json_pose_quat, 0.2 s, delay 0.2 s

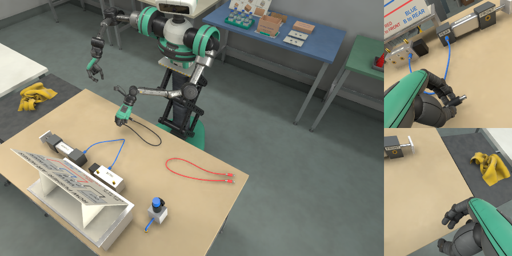R 428 -325 205, -2 43 -90, 63 -70 -34, 25, tips 15 27 124, 24 67 125, 6 67 125, -10 40 66, -22 40 59. L 543 -65 63, 4 -19 -98, -98 -18 0, 8, tips 15 -36 124, 24 -60 126, 6 -58 125, -10 -40 59, -21 -39 54. Base. Camera 1206 820 1184, -58 -33 -74, -54 84 4
{"right": {"position": [0.428, -0.325, 0.205], "rotation": [0.210, -0.919, -0.327, -0.063], "gripper": 0.025, "thumb": [0.015, 0.027, 0.124], "index": [0.024, 0.067, 0.125], "middle": [0.006, 0.067, 0.125], "ring": [-0.010, 0.040, 0.066], "little": [-0.022, 0.040, 0.059]}, "left": {"position": [0.543, -0.065, 0.063], "rotation": [0.061, 0.765, -0.637, 0.077], "gripper": 0.008, "thumb": [0.015, -0.036, 0.124], "index": [0.024, -0.060, 0.126], "middle": [0.006, -0.058, 0.125], "ring": [-0.010, -0.040, 0.059], "little": [-0.021, -0.039, 0.054]}, "base": [0.000, 0.000, 0.000]}

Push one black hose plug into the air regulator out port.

{"right": {"position": [0.428, -0.324, 0.205], "middle": [0.006, 0.067, 0.126], "ring": [-0.010, 0.041, 0.066], "little": [-0.021, 0.040, 0.059]}, "left": {"position": [0.526, -0.016, 0.147], "rotation": [0.103, 0.815, -0.559, 0.113], "gripper": 0.000, "thumb": [0.018, -0.058, 0.116], "index": [0.022, -0.047, 0.122], "middle": [0.006, -0.048, 0.121], "ring": [-0.010, -0.041, 0.056], "little": [-0.021, -0.041, 0.051]}}
